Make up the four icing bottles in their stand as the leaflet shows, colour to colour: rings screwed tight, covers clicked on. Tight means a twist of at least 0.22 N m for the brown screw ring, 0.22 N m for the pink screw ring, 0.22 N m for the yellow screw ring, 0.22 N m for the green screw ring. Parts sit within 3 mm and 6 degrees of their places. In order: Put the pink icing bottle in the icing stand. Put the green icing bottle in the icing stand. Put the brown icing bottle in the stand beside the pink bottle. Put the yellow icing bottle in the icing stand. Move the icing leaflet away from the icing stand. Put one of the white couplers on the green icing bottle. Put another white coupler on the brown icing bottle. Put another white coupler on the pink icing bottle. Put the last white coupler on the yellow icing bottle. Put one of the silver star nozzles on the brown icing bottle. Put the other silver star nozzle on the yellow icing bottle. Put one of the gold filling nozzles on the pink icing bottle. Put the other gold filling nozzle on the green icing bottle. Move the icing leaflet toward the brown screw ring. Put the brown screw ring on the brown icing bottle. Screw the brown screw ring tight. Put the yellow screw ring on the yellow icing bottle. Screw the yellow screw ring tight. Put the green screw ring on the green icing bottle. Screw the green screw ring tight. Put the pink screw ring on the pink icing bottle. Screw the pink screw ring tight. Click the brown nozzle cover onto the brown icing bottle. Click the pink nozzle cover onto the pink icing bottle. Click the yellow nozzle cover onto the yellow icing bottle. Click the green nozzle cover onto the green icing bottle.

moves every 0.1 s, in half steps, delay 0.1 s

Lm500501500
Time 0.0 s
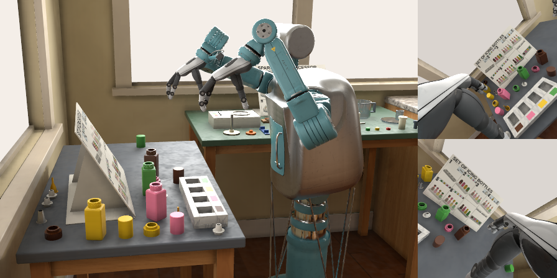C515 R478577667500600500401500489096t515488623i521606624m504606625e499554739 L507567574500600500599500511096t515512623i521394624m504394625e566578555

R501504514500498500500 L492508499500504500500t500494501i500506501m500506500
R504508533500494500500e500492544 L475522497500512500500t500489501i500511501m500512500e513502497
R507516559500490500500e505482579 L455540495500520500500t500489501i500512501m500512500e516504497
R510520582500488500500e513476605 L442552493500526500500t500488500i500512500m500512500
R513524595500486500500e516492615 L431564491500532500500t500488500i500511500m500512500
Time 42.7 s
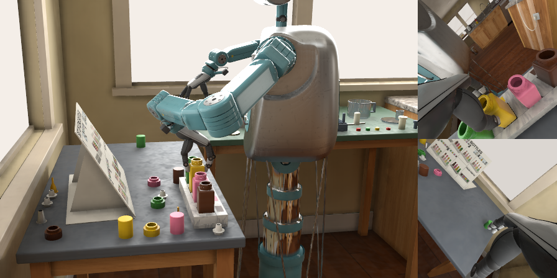C515 R484603759500600500405500468096t515488623i521606624m504606625e571540795 L488622601500600500402500480038t514481624i520429625m504428625e504567544

L500510500
L500510500
L500510500
L500510500
L500510500
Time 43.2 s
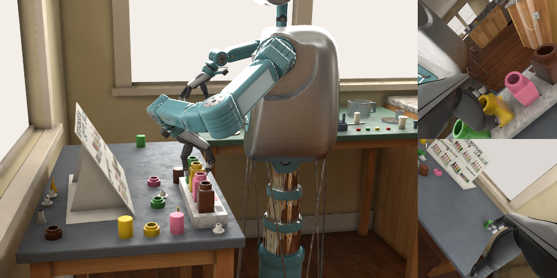C515 R484603759500600500405500468096t515488623i521606624m504606625e571540795 L488625601500600500402500480038t514481624i520429625m504428625e504568544

L500508500
L500504500
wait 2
L501502502t501485497i500510498m500505499
L501502502500502500500t500501500i500501500m500501500
L500502500500504500500i500499500m500499500
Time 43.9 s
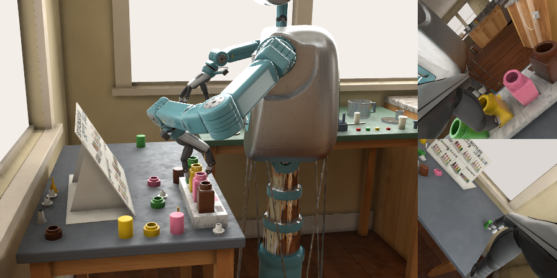C515 R484603759500600500405500468096t515488623i521606624m504606625e571540795 L488626601500600500402500481040t514483624i520429626m504428625e504568544

Lt500501500i500498500m500498500
L500500500t500501500i500498500m500497500
L500494500t500502500i500497500m500497500
L500476500t500507500i500491500m500492500
L500458500t501505500
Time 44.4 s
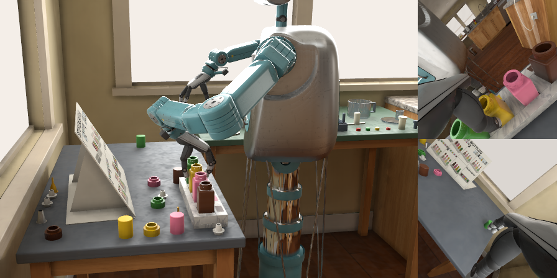C515 R484603759500600500405500468096t515488623i521606624m504606625e571540795 L488624601500600500402500482049t514487625i520423626m504423625e504568544

L497450500500494500500t501503500e495474491
L493450501500486500500t501500500
L481456502500472500500i501500500
L468460505502456499500t500499500
L451462506502444499500
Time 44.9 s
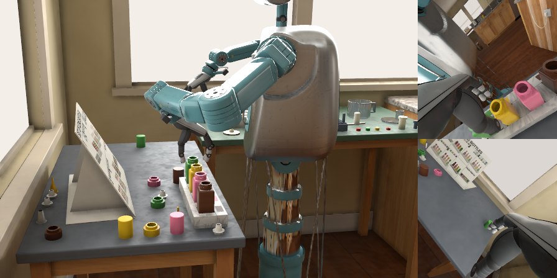C515 R484603759500600500405500468096t515488623i521606624m504606625e571540795 L484611601500600500407500462056t515489624i521418626m504418625e504562541

L441462507500438500500
L437464508500434500500
L435466506500434500500
L435466506500434500500
L434468507500434500500
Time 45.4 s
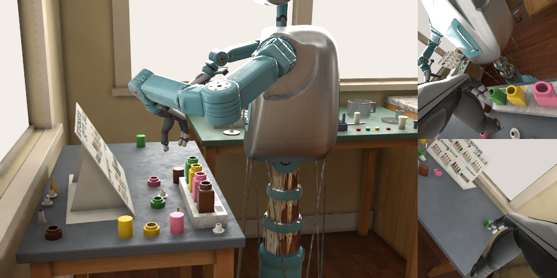C515 R484603759500600500405500468096t515488623i521606624m504606625e571540795 L467602603501600500445500416056t515489624i521418626m504418625e504558540

L434468507500434500500
L435470506501434502500
L435470506500434503500
L435470506498434501500
L432470509500434500500e491486502
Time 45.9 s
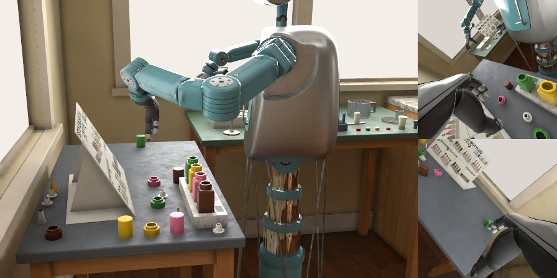C515 R484603759500600500405500468096t515488623i521606624m504606625e571540795 L450593605501600499505499400056t515489624i521418626m504418625e503555539

L432472509501434502500
L434470507501434502500
L434470507500434500500
L432470509498434501500
L432470509498434501500
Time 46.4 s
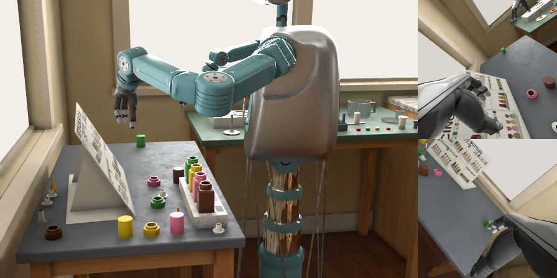C515 R484603759500600500405500468096t515488623i521606624m504606625e571540795 L431585607501600500562500422056t515489624i521418626m504418625e498553543

L434470507500434503500
L434470507500434503500
L434472507498434501500
L432474509497432500500
L432476509498432501500
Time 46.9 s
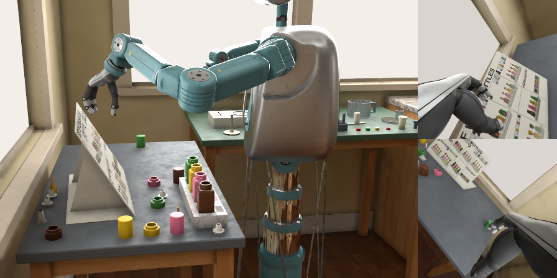C515 R484603759500600500405500468096t515488623i521606624m504606625e571540795 L413577609500600500596500472056t515489624i521418626m504418625e486552555

L434480507498436501500
L438488506498442501500
L448498506497450500500
L467510504497466500500
L486516501498480501500
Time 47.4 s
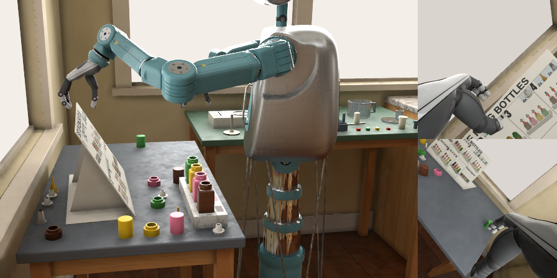C515 R483603759500600500405500468096t515488623i521606624m504606625e571540795 L398575611500600500598499521056t515489624i521418626m504418625e476550571

L497512500
L500506500
hold
hold
hold
hold
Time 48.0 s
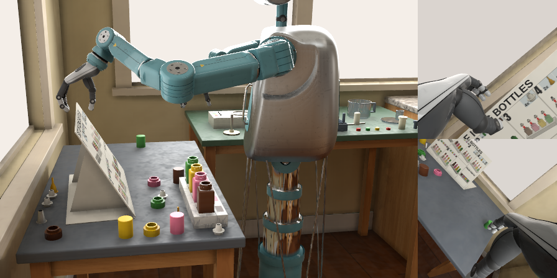C515 R484603759500600500405500468096t515488623i521606624m504606625e571540795 L397576610500600500597500524056t515489624i521418626m504418625e475551572

L497518500t500495500i500505500m501505500e500500497
L497536500500498500500
L496544498t500498500i500501500m500501500
L497542500t500490499i499506499m500503500
L500532500t500498500i500502500m500501500
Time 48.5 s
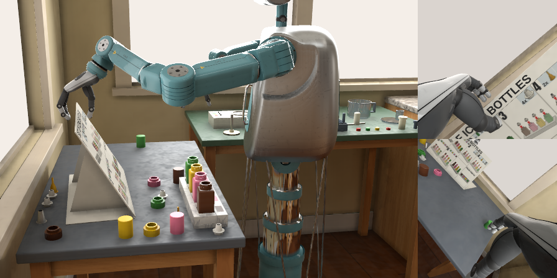C515 R484603759500600500405500468096t515488623i521606624m504606625e571540795 L397584610500600500597500525046t515483624i521422625m504422625e476553571

L501522502t500493499i500506499m500504499
L500510500t500504500i500498500m500499500
L500504500m500499500
hold
hold
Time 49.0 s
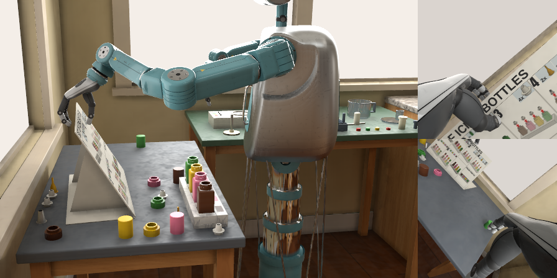C515 R484603759500600500405500468096t515488623i521606624m504606625e571540795 L397587610500600500597500525046t515484624i521423625m504423625e477555571

Lt500497500i500502500m500502500
L500500500499498498500t500495500i500505500m500504500
Lt500495500m500504500
L500500500500500500500t500496500i500504500m500504500
Lt500496500i500504500m500504500
L500500500i500504500m500504500
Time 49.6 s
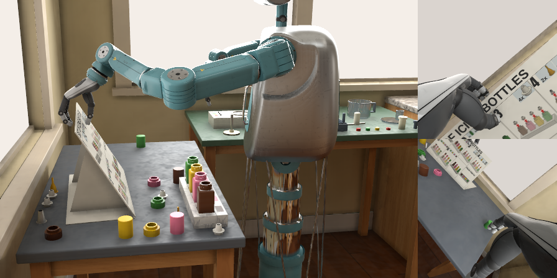C515 R484603759500600500405500468096t515488623i521606624m504606625e571540795 L397587610500600500597500526034t515478624i521429625m504428625e476555571

Lt500497500i500504500m500504500
Lt500496500i500504500m500504500
Li500504500m500504500
Lt500496500i500504500m500504500
Lt500496500i500504500m500504500
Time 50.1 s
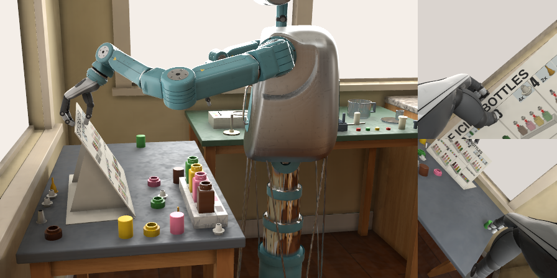C515 R484603759500600500405500468096t515488623i521606624m504606625e571540795 L397587610500600500597500526022t515473624i521436625m504435625e476555571

Lt500496500i500504500m500504500
Lt500496500i500504500m500504500
Lt500496500i500505500m500504500
Lt500501500i500505500m500504500
Li500505500m500504500
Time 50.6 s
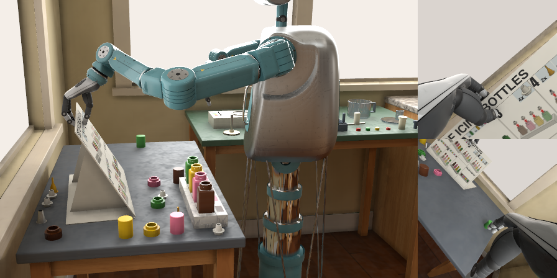C515 R484603759500600500405500468096t515488623i521606624m504606625e571540795 L397587610500600500597500526012t516469625i521442625m504441625e476555571

Li500505500m500504500
Li500505500m500505500
Li500504500m500505500
Lm500505500
Lt500489497i500507497m500501498
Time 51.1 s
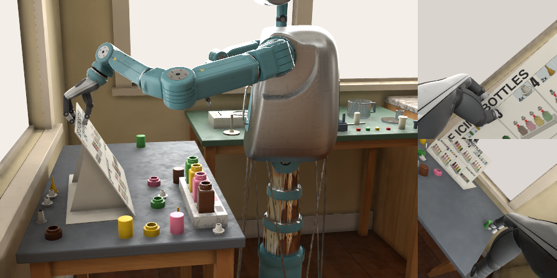C515 R484603759500600500405500468096t515488623i521606624m504606625e571540795 L397587610500600500597500526007t515471624i521448626m504449625e476555571

L500500500500502500500t501479493i499513494m500503497
Lt503472489i498516491m500505496
Li498514493
hold
Lt502476491
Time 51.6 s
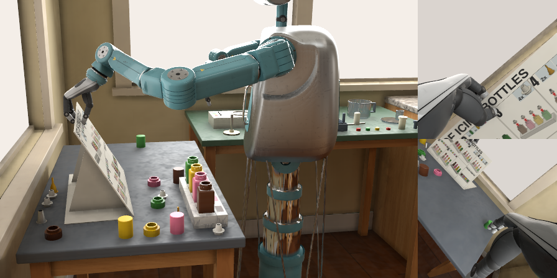C515 R484603759500600500405500468096t515488623i521606624m504606625e571540795 L397587610501600500597499525000t516466623i523451624m504450623e476555571

hold
L506496501
L518490503
L531486506
L542482507i497514493m501505497
L550480511
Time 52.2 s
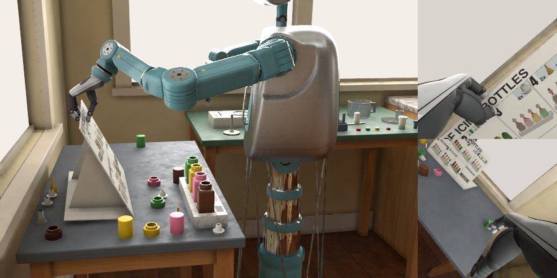C515 R484603759500600500405500468096t515488623i521606624m504606625e571540795 L403585612500600500597500525000t516464623i522451624m504449623e478555568

L557478513500500500500
L558478515
L555482514t503480492i501515493m500507497
L543478512t504478491i501517493m500508496
L522464508
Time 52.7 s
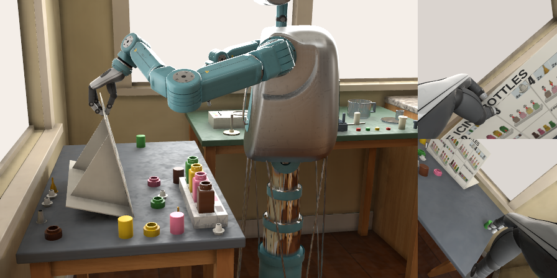C515 R484603759500600500405500468096t515488623i521606624m504606625e571540795 L417579615500600500597500525000t515464623i519451624m505450623e480555564

L505454503e491474505
L501454504500506500500e491472505
L509460514500514500500
L521466532500524500500
L532474549500532500500
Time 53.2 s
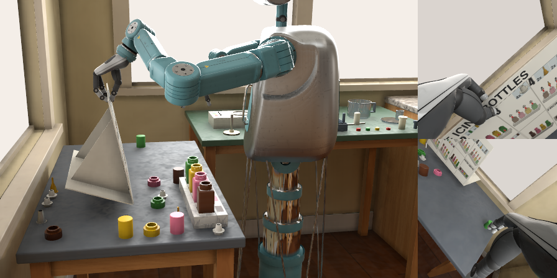C515 R484603759500600500405500468096t515488623i521606624m504606625e571540795 L420569619500600500599500515000t515464623i519452625m505451623e479550565

L538482559500536500500
L542490564502538499500
L543494566502538499500
L543496566500538500500
L543496566500538500500
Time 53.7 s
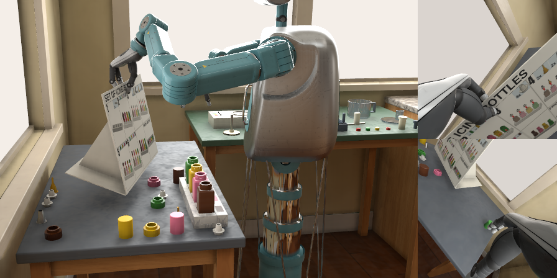C515 R484603759500600500405500468096t515488623i521606624m504606625e571540795 L431566636500600500598500480000t515464623i519452625m505451623e477551569

L542498564500538500500
L542496564502540499500e490498523
L542496564502538499500e489496524
L543496566500538500500
L544498567500538500500
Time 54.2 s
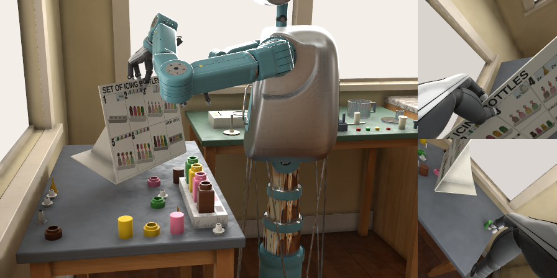C515 R484603759500600500405500468096t515488623i521606624m504606625e571540795 L443566653500600500585500447000t515464623i519452625m505451623e474551576

L543496566500538500500
L542498564500538500500
L539498564502540499500
L539500564502538499500
L542502564500538500500
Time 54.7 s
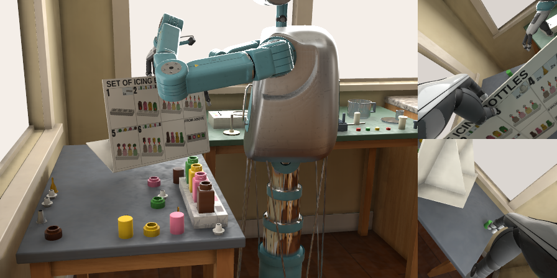C515 R484603759500600500405500468096t515488623i521606624m504606625e571540795 L454566671501600500560500420000t515464623i519452625m505451623e471552587

L542502564500538500500
L540506565500538500500
L538512559503536500500
L531520547503532500500
L521526532500524500500t502476491i500515493m500508496
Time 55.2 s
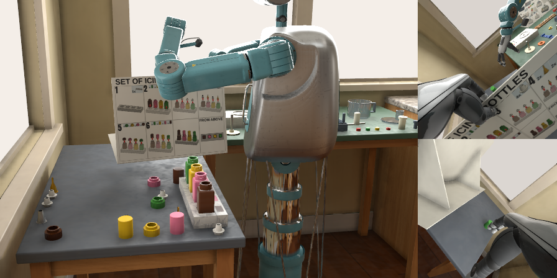C515 R484603759500600500405500468096t515488623i521606624m504606625e571540795 L464570688500600500528500404000t515464623i519452625m505451623e470554600

L511526517500512500500
L504520505500504500500
L502510499
hold
hold
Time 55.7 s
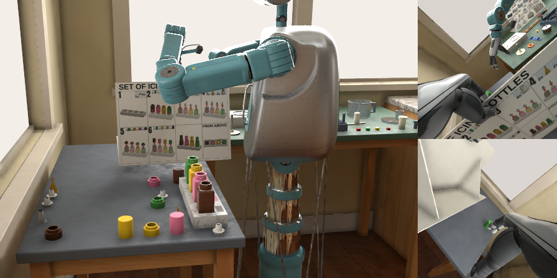C515 R484603759500600500405500467096t515488623i521606624m504606625e571540795 L465574689500600500524500403000t515464624i520452625m504451623e471557601

hold
L499512498
L499526498
L500528500t503476490i499514494m501508495
L500520503501500502500
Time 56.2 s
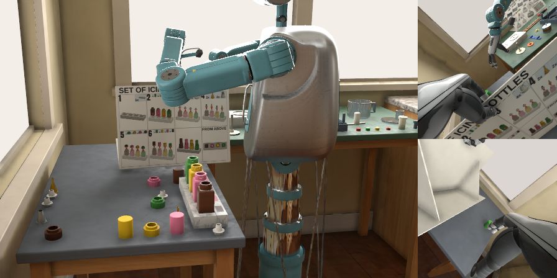C515 R484603759500600500405500468096t515488623i521606624m504606625e571540795 L465578689500600500525500403000t515464624i520452625m505451623e471559600

L499514514
L494510528i500514493m499509494
L490512542
L488516548
L488518551m497510493
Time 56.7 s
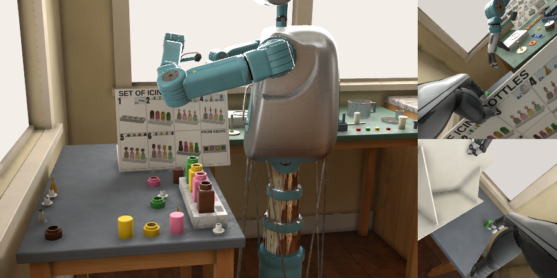C515 R484603759500600500405500468096t515488623i521606624m504606625e571540795 L463581698500600500524500403000t515464624i519452625m508451623e472560607

L488520548
L490522544
L490522539
L491520530m497512493
L492516522
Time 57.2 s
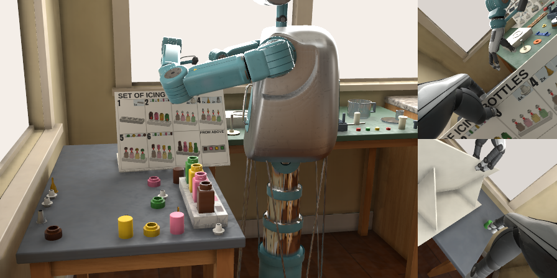C515 R484603759500600500405500468096t515488623i521606624m504606625e571540795 L461586709500600499525499403000t515465624i518451625m507451623e473559618

hold
L497508503m499510493
hold
Li501517492m500509494
L500498500500500500500m501508495
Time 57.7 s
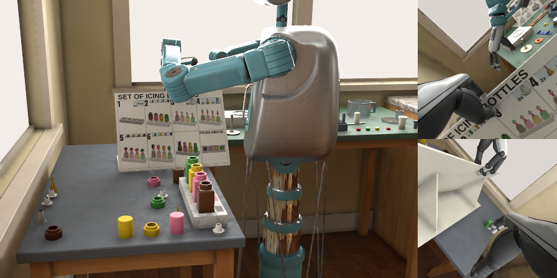C515 R484603759500600500405500468096t515488623i521606624m504606625e571540795 L460587711500600499525499403000t515465624i519450625m505451623e474559619

hold
Li499514494m499511493
hold
L500498500500500500500i497511496m500510494
Lt502475489i494506498m501508495
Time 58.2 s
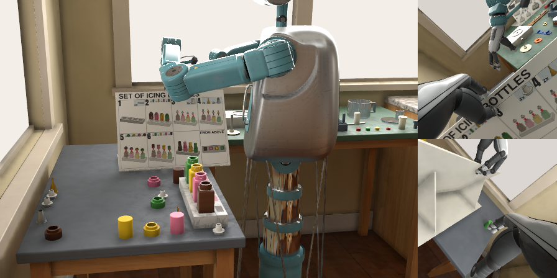C515 R484603759500600500405500468096t515488623i521606624m504606625e571540795 L461586710501600496525496403000t516465624i526451625m504451623e474558621

Li494509496
Li497517493
Lt503476490i497517492m499511493
L499504498t502482494i500513495m499510494
L497508500508502501500t501493498i501504499m499502499
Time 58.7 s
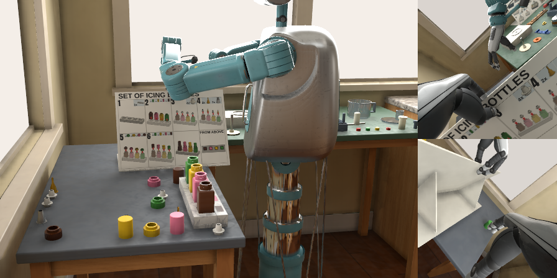C515 R484603759500600500405500468096t515488623i521606624m504606625e571540795 L461586710501600495525495403000t515465624i522451625m505451623e474558621

L499510498511504501500t500499500i499498501m501499501
L496510495t501500500i499499500m502498501
L496510495504502502500t501500500i500496501m501497500
L497506497t500500499i499498500m501497500
L499500498t500503499i499499497m501492500
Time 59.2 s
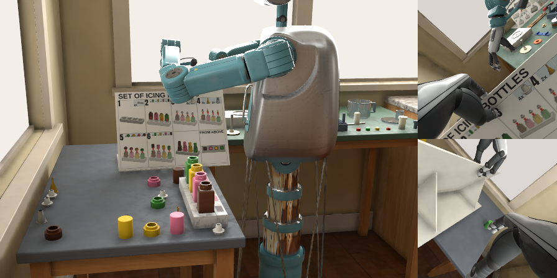C515 R484603759500600500405500468096t515488623i521606624m504606625e571540795 L460587711500600500523500403008t516469624i521444627m506448624e474560619

L499480498t499510500i500486498m500487501
L499460498t499516500i500479497m499486501
L502448499t500517500i500475496m499485501
L502448496t500510500i500486499m499483500
L501464482t500503500i500495501m498485499
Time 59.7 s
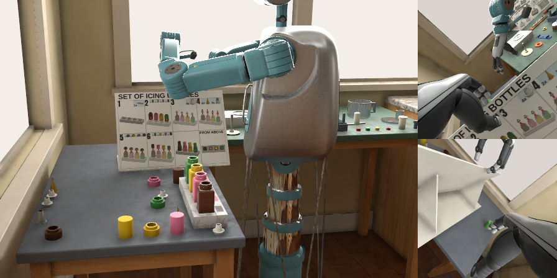C515 R484603759500600500405500468096t515488623i521606624m504606625e571540795 L460577710500600501523501403049t515487624i521420623m506426625e473555619

L500486462t500499500m498493500
L499508439499498498500i500502501m499500500
L500524420
L498536409500498500500
L499542403500498500500
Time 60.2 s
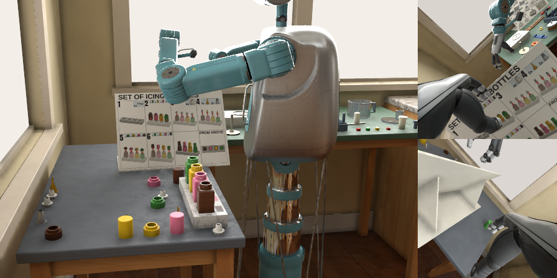C515 R484603759500600500405500468096t515488623i521606624m504606625e571540795 L460580693499600501524501403050t515486624i521421625m504420625e472560603

L499544403499498498500
L500546405499498498500
L500548405499498498500
L499546403499498498500e536516401
L499546403499498498500e541508405
